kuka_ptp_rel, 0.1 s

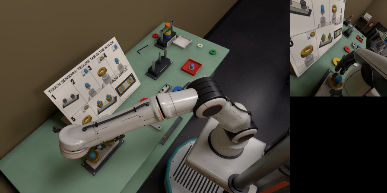R joints -50 31 75 -70 125 92, 498 345 919, 0 1 -100, 9 -100 -1, 59, tips 21 26 176, 34 106 178, 9 107 178, -14 58 91, -30 56 81. Torso joints 383. Camera 134 556 1749, 35 -47 -81, -82 -57 -2

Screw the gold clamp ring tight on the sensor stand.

PTP_REL {A1 -0.36, A2 -0.78, A3 1.33, A4 0.47, A5 -1.88, A6 -0.06}
GRIP(59.0)
SET_little({little_x -0.6, little_y 0.0, little_z 1.6})
